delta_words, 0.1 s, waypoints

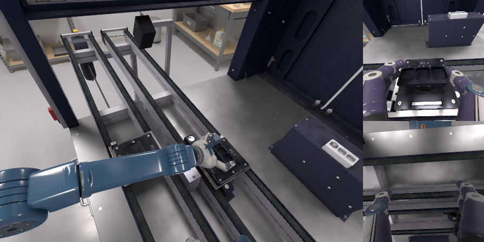R 101 490 -4, 0 100 0, -52 0 86, 126, tips 0 -75 146, 12 74 147, -12 74 147. L 202 522 341, 75 47 47, 48 10 -87, 88, tips 0 55 145, 12 -45 147, -12 -56 146. Camera 759, 8 74 66, 99 -11 0

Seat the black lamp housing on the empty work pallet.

R right 0 tipaway 0 L left 5 up 1 away 4 tipnear 1 close 14t500495501i500499500m500509501
